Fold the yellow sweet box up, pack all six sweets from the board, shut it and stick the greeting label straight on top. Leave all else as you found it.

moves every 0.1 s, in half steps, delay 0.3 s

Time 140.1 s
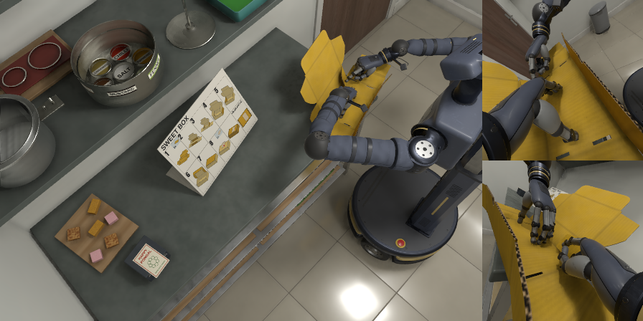C563 R600895540453585475415449487000t533578595i529609621m506540564r490538559l478538554e721873559 L585892505500600503447502415096t515509623i521395625m504394626r488394622l472396602e541816417

Lt501499500
hold
Ri500500501
hold
hold
Ri500502499 Lm499498500
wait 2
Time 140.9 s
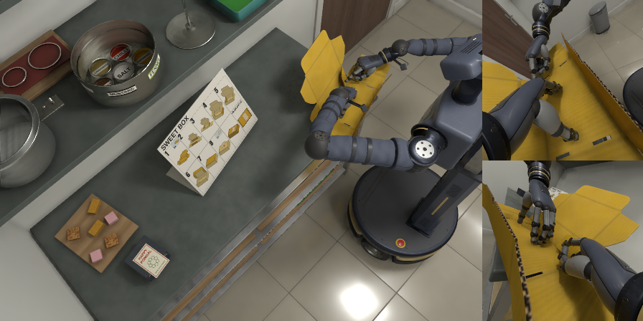C563 R600895540453585475415449487000t533578595i529611621m506540564r490538559l478538554e721873559 L585892505500600503447502415096t516509623i521395625m504394625r488394622l472396602e541816417

hold
R498502502
hold
Ri501500500
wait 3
Ri499500500
hold
hold
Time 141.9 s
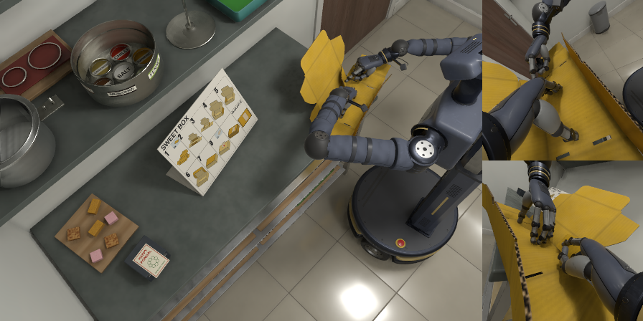C563 R600895540453585475415449487000t533578595i529610621m506540564r490538559l478538554e721873559 L585892505500600502447502415096t515509623i521395625m504393625r488394622l472396602e541815417

Ri499499500
Lt500499500
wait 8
Lm500499501
hold
hold
hold
hold
hold
hold
hold
R511498504 Lm499499501
R525496509502496500500
R535494518502494500500
R542490525503492503500i501500500
R544490532503490503500
R543490540503490503500
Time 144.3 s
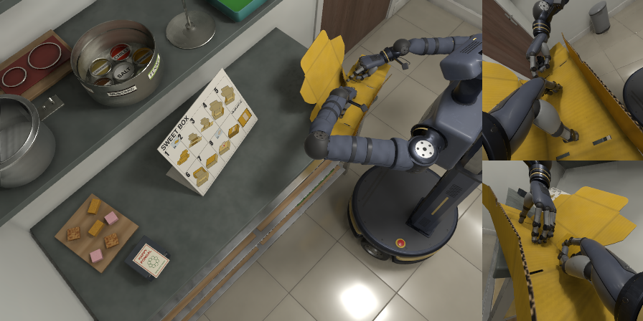C563 R603894541454585475415449485000t533578595i528610621m506540564r490538559l478538554e726869560 L585892505500600503447502415096t516509623i521395625m504394625r488394622l472396602e541816417

R545492548504488501500
R553492550504488501500i499500500
R567492541505488503500
R580494527505486503500
R586496518505486503500 Lm499498501
